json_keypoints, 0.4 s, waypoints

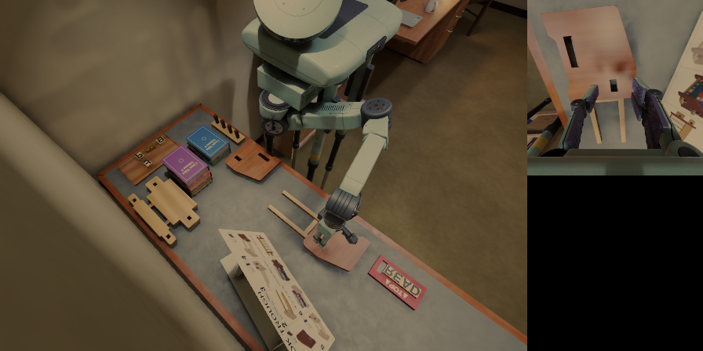R 444 413 118, -1 1 -100, 100 -9 -1, 54. Base. Camera 805 474 1004, -38 -37 -85, -67 74 -2
{"arm": {"points": [444.6, 412.2, 237.5, 407.0, 416.8, 117.8, 480.9, 409.9, 117.3]}, "base": [0.0, 0.0, 0.000]}

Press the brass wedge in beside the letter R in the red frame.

{"arm": {"points": [490.9, 265.6, 266.6, 454.2, 271.6, 146.7, 527.6, 260.4, 146.6]}, "base": [0.0, 0.2, 0.000]}
